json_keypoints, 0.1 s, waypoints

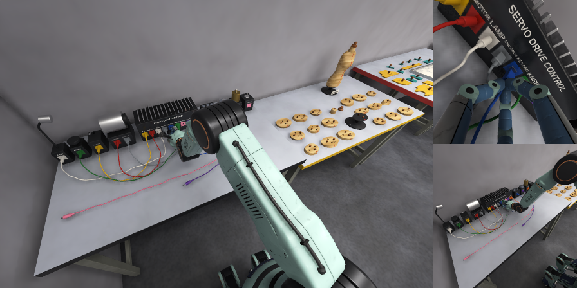R 731 159 48, 92 13 -36, 25 -91 32, 0, tips 0 -8 146, 7 4 147, -7 5 146. Base. Camera 46 181 681, 62 -24 -75, -37 -93 0
{"arm": {"points": [620.6, 144.1, 91.2, 728.8, 168.4, 44.5, 733.9, 150.1, 50.9], "thumb": [0.0, -7.8, 146.5], "index": [6.7, 3.5, 146.7], "middle": [-6.9, 4.9, 146.4]}, "base": [0.0, 0.0, 0.000]}

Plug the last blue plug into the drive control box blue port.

{"arm": {"points": [621.9, 144.1, 91.0, 730.2, 168.4, 44.3, 735.3, 150.1, 50.8], "thumb": [0.0, -8.8, 146.5], "index": [6.7, 4.6, 146.7], "middle": [-6.9, 2.9, 146.4]}, "base": [-0.5, 0.0, 0.000]}
